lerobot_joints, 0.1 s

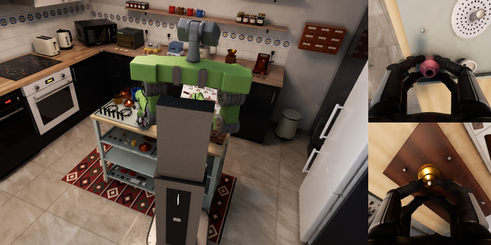R joints -26 -8 55 48 141 116 -138, 462 -2 60, 2 0 -100, 58 -81 1, 16, tips 17 -16 145, 18 16 145, -18 5 141, -18 -5 141. L joints 29 -4 40 60 140 118 -89, 438 407 30, 0 0 -100, 94 -35 0, 16, tips 19 16 146, 18 -17 146, -18 -17 145, -18 17 145. Torso joints 822. Base. Camera -989 -100 1109, 81 10 -58, 17 -98 6
{"right_j1.pos": -26.0, "right_j2.pos": -7.7, "right_j3.pos": 54.7, "right_j4.pos": 48.2, "right_j5.pos": 141.4, "right_j6.pos": 116.2, "right_j7.pos": -138.4, "right_grip.pos": 12, "right_thumb_x.pos": 17.1, "right_thumb_y.pos": -15.6, "right_thumb_z.pos": 145.1, "right_index_x.pos": 18.4, "right_index_y.pos": 16.1, "right_index_z.pos": 144.8, "right_middle_x.pos": -18.4, "right_middle_y.pos": 5.1, "right_middle_z.pos": 141.4, "right_ring_x.pos": -18.4, "right_ring_y.pos": -4.6, "right_ring_z.pos": 141.3, "left_j1.pos": 28.9, "left_j2.pos": -4.4, "left_j3.pos": 39.7, "left_j4.pos": 60.2, "left_j5.pos": 139.8, "left_j6.pos": 117.8, "left_j7.pos": -89.2, "left_grip.pos": 13, "left_thumb_x.pos": 18.8, "left_thumb_y.pos": 15.6, "left_thumb_z.pos": 145.7, "left_index_x.pos": 18.4, "left_index_y.pos": -16.6, "left_index_z.pos": 145.6, "left_middle_x.pos": -18.4, "left_middle_y.pos": -16.9, "left_middle_z.pos": 145.5, "left_ring_x.pos": -18.4, "left_ring_y.pos": 16.6, "left_ring_z.pos": 145.5, "t1.pos": 822.1, "forward.pos": 0.0, "left.pos": 0.0, "turn_left.pos": 0.0}

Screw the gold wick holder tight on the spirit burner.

{"right_j1.pos": -27.4, "right_j2.pos": -4.8, "right_j3.pos": 49.8, "right_j4.pos": 50.2, "right_j5.pos": 140.8, "right_j6.pos": 117.3, "right_j7.pos": -108.9, "right_grip.pos": 1, "right_thumb_x.pos": 18.8, "right_thumb_y.pos": 12.9, "right_thumb_z.pos": 129.5, "right_index_x.pos": 18.4, "right_index_y.pos": -23.0, "right_index_z.pos": 121.4, "right_middle_x.pos": -18.4, "right_middle_y.pos": -21.5, "right_middle_z.pos": 123.7, "right_ring_x.pos": -18.4, "right_ring_y.pos": 22.1, "right_ring_z.pos": 123.5, "left_j1.pos": 28.8, "left_j2.pos": -4.0, "left_j3.pos": 39.5, "left_j4.pos": 59.8, "left_j5.pos": 139.8, "left_j6.pos": 117.8, "left_j7.pos": -89.1, "left_grip.pos": 1, "left_thumb_x.pos": 18.3, "left_thumb_y.pos": 7.9, "left_thumb_z.pos": 142.8, "left_index_x.pos": 23.4, "left_index_y.pos": -3.7, "left_index_z.pos": 140.3, "left_middle_x.pos": -13.4, "left_middle_y.pos": -4.9, "left_middle_z.pos": 141.4, "left_ring_x.pos": -13.4, "left_ring_y.pos": 2.6, "left_ring_z.pos": 140.4, "t1.pos": 821.6, "forward.pos": 0.0, "left.pos": 0.0, "turn_left.pos": 0.0}
